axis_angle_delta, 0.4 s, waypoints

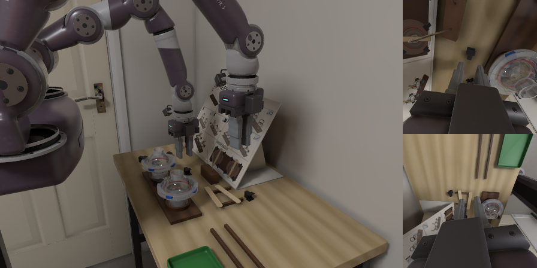R 485 -174 232, 1 0 -100, -96 -27 -1, 20. L 459 146 74, -1 -1 -100, -99 -17 1, 28. Base. Camera 161 -704 483, 37 86 -35, 92 -40 -1

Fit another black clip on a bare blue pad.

right position: 0.0 -0.1 0.0
left position: 0.0 0.2 -6.0; rotation: 0.14 -0.34 -0.93 2.7
base: 0.0 0.0 0.0
